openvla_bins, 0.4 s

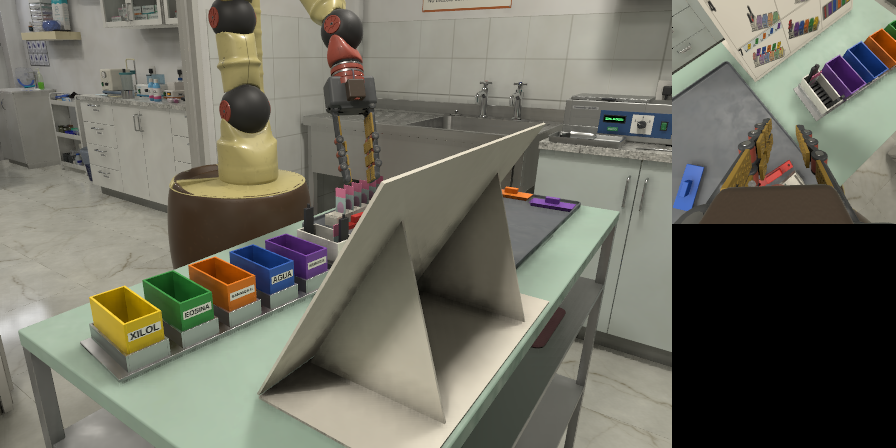R 44 -100 942, 12 99 -10, -96 9 -25, 38. Base. Camera 1226, 0 -95 -32

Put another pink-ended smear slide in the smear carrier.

141 110 180 126 181 152 73 128 128 128
